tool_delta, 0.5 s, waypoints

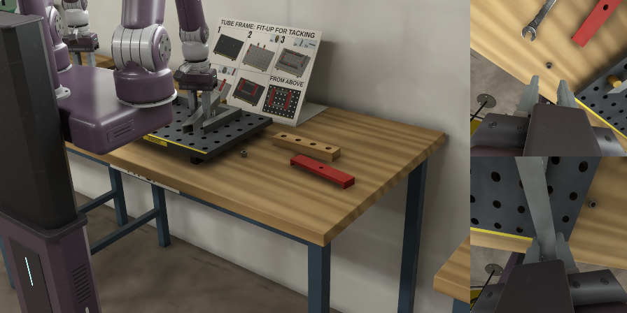R -128 613 1540, 0 100 -2, 96 0 -28, 25. L -506 573 1840, -1 100 0, 99 1 -17, 33. Base. Camera 1603, -2 44 90, 100 5 0

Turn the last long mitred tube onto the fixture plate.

R563429498500501418475 L500500500500500500500 B500500500
